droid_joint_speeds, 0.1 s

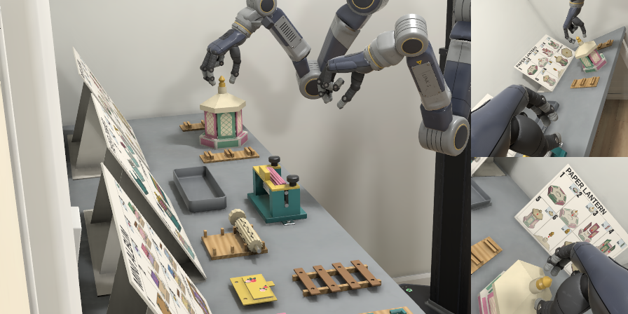R joints 54 37 -35 114 26 -100 2, 477 -343 181, 6 -7 -100, 99 -8 7, 43, tips 15 18 124, 24 77 125, 6 76 125, -10 41 61, -22 40 55. L joints 12 29 5 114 57 -110 -39, 441 131 210, 17 -29 -94, -47 81 -34, 16, tips 15 -31 125, 23 -63 126, 7 -62 125, -10 -40 66, -21 -39 59. Torso joints 568. Base. Camera 1459 1535 630, -45 -84 -30, -87 48 -4

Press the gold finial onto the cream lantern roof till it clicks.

[-0.03, 0.07, 0.02, 0.01, 0.03, -0.06, 0.04, 0.54, 0.000, 0.000, 0.000, 0.000, 0.000, 0.000, 0.000, 0.000, 0.000, 0.000, 0.000, 0.000, 0.000, 0.000, 0.000, 0.00, 0.00, 0.00, 0.00, 0.00, 0.00, 0.00, 0.83, 0.000, 0.000, 0.000, 0.000, 0.000, 0.000, 0.000, 0.000, 0.000, 0.000, 0.000, 0.000, 0.000, 0.000, 0.000, 0.001, 0.000, 0.000, 0.00]
